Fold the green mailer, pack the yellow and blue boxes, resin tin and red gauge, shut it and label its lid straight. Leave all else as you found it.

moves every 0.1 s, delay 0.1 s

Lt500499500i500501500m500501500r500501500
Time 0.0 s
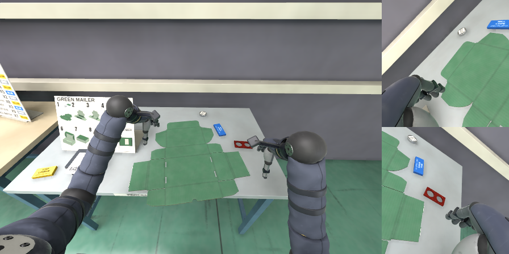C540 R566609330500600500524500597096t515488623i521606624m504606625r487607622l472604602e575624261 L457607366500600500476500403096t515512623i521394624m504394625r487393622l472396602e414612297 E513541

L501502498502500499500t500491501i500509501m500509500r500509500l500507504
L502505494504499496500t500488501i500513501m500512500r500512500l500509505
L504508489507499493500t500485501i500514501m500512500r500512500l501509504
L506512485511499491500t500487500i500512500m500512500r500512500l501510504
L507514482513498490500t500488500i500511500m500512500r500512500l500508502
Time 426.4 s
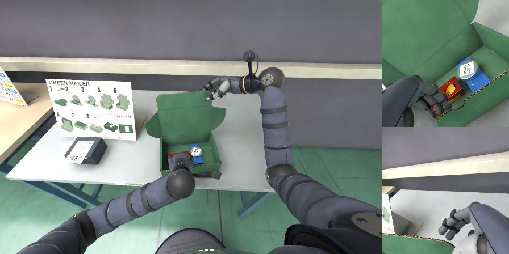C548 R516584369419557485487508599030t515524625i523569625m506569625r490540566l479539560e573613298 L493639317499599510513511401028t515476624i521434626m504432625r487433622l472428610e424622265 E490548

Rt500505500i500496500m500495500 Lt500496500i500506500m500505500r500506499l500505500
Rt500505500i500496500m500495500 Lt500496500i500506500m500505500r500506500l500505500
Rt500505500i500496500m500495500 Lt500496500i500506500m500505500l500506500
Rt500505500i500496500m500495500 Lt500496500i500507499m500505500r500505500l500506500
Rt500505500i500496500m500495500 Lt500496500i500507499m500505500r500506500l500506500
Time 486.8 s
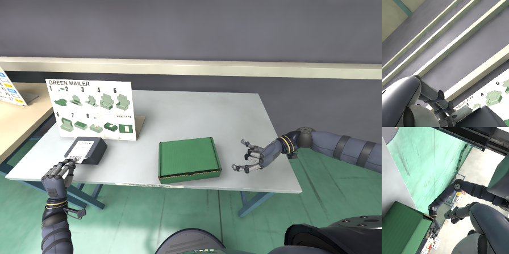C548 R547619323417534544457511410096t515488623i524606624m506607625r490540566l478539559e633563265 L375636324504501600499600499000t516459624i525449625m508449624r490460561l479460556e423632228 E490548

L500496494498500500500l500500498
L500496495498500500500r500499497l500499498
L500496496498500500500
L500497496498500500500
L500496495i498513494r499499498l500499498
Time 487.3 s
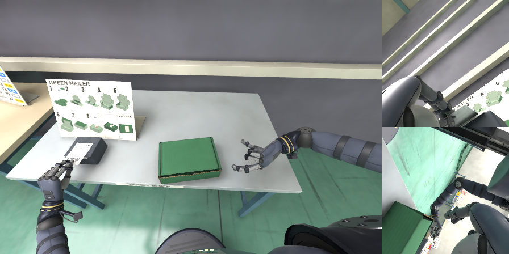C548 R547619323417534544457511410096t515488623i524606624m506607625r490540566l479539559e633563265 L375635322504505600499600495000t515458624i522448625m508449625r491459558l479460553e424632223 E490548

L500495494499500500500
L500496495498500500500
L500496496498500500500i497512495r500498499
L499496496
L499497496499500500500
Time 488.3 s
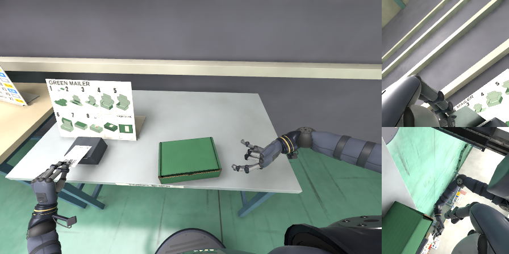C548 R547619323417534544457511410096t515488623i524606624m506607625r490540566l478539559e633563265 L375632319504508600499600492000t516458624i524449625m508448625r490457556l478459551e425632218 E490548

L501481494494500500500e498497477
L507473493492500500500e499495470
L515472496491500500500e502494469
L525477502492499500500e506495474
L532484507493499500500
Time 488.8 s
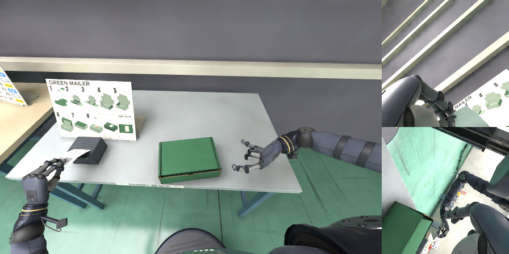C548 R547619323417534544457511410096t515488623i524606624m506607625r490540566l478539559e633563265 L379621317504521598499598479000t516458624i524449625m508448625r490457556l478459551e425629204 E490548

L537490511493499499500
L541493514494498499500
L543494516495498500500e510499492
L544494516494499500500
L543494516494499500500
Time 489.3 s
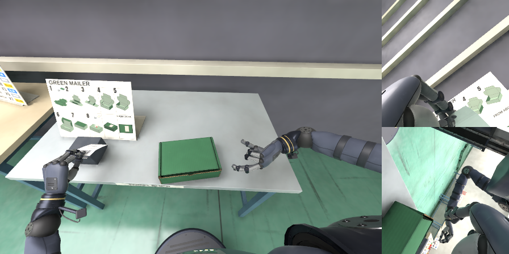C548 R547619323417534544457511410096t515488623i524606624m506607625r490540566l478539559e633563265 L401616324501533594500594467000t516458624i524449625m508448625r490457556l478459551e430628198 E490548

L543494515494499500500t504476489i496511495
L543494516494499500500
L543494516494499500500
L542493516494499500500e465495514
L542494516494498500500e469497523
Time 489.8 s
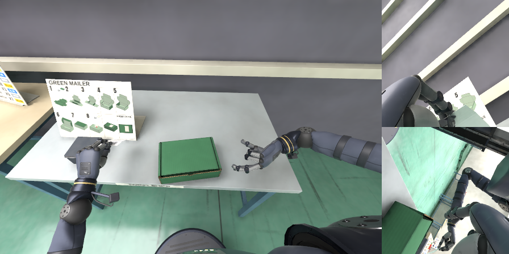C548 R547619323417534544457511410096t515488623i524606624m506607625r490540566l478539559e633563265 L425613332499544590501590456000t516458624i523448625m508449625r490457556l478459551e419627201 E490548

L542496515494498500500e478501529
L542496513495499500500e491505531
L543497509496499500500e509509525
L543499504497499500500e526511517
L543501498500499501500
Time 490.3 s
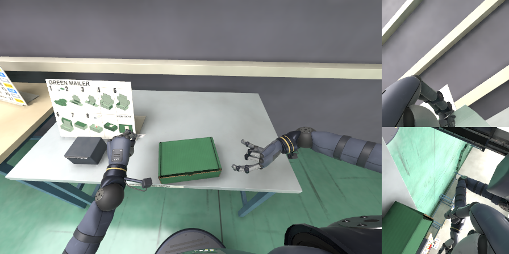C548 R547619323417534544457511410096t515488623i524606624m506607625r490540566l478539559e633563265 L450612338496552585503585448000t516458624i523448625m508449625r490457556l478459551e420630215 E490548

L543503492502499501500e538508496
L543504487504498500500e526504495
L543505485505498500500e511502501
L543506485505499500500e500501509
L542506485505499500500e503502511
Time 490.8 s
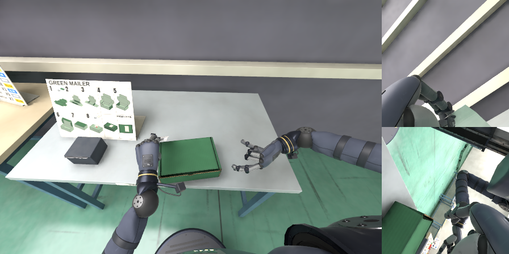C548 R547619323417534544457511410096t515488623i524606624m506607625r490540566l478539559e633563265 L471614333492547588504588453000t516458624i523448625m508449625r490457556l478459551e431633215 E490548

L542506485506499501500e515503506
L543506485505499501500e523503502
L543505485505498501500e525502503
L541505485505498500500
L533504488504499500500
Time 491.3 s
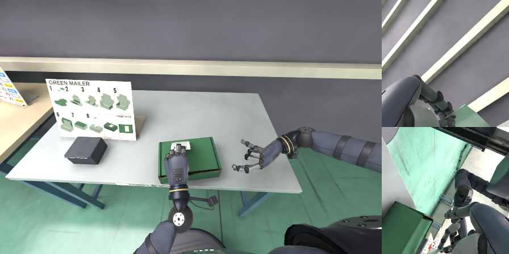C548 R547619323417534544457511410096t515488623i524606624m506607625r490540566l478539559e633563265 L494616324489537592504593463000t516458624i523448625m508449625r490457556l478459551e442634217 E490548

L524502491503500500500
L512501495
L503500499
hold
hold
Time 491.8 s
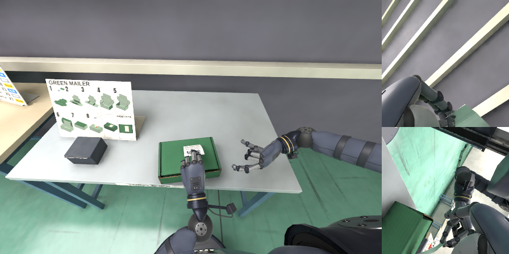C548 R547619323417534544457511410096t515488623i524606624m506607625r490540566l478539559e633563265 L503617321488534593504594466000t516458624i523448625m508449625r490457556l478459551e446634218 E490548

hold
hold
L499501500
hold
hold
hold
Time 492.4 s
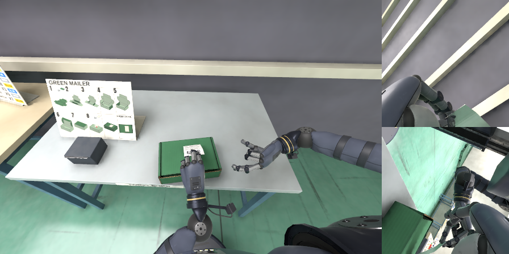C548 R547619323417534544457511410096t515488623i524606624m506607625r490540566l478539559e633563265 L503617321488534593504594466000t516458624i523448625m508449625r490457556l478459551e446634218 E490548

L500500501
L499501503
L498501505500499500500
L498501506t503477489m497511494
L499501506
L499501505m499510495
